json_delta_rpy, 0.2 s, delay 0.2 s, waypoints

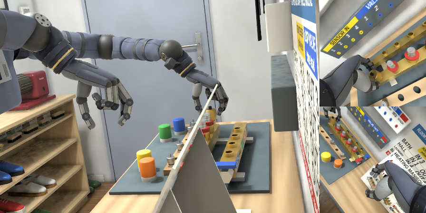R 458 -216 215, 1 0 -100, 98 20 1, 46, tips 15 16 124, 24 77 125, 6 77 125, -10 40 66, -21 39 59. L 661 221 104, 0 0 -100, -99 15 0, 39, tips 16 -20 124, 23 -74 126, 7 -73 126, -10 -41 64, -22 -40 58. Base. Camera 688 -990 399, -15 97 -21, 98 12 -14

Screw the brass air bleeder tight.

{"right": {"position": {"x": 1.2, "y": -0.2, "z": -0.7}, "rotation": {"roll": 0.2, "pitch": 0.1, "yaw": -0.7}, "grip": 0.47, "thumb": {"thumb_x": -0.4, "thumb_y": -0.1, "thumb_z": 0.0}, "index": {"index_x": -0.1, "index_y": -0.3, "index_z": 0.0}, "middle": {"middle_x": -0.1, "middle_y": -0.8, "middle_z": -0.1}, "little": {"little_x": 0.3, "little_y": 0.1, "little_z": -0.5}}, "left": {"position": {"x": 0.0, "y": 0.0, "z": -2.0}, "rotation": {"roll": 0.1, "pitch": 0.3, "yaw": 44.7}, "grip": 0.41, "thumb": {"thumb_x": -1.0, "thumb_y": 0.0, "thumb_z": 0.0}, "index": {"index_x": 0.7, "index_y": -0.6, "index_z": 0.0}, "middle": {"middle_x": 0.0, "middle_y": 0.4, "middle_z": 0.0}, "ring": {"ring_x": 0.0, "ring_y": 1.2, "ring_z": 1.9}, "little": {"little_x": 0.2, "little_y": 0.0, "little_z": 0.7}}, "base": {"forward": 0.1, "left": 0.0, "turn_left": 0.0}}
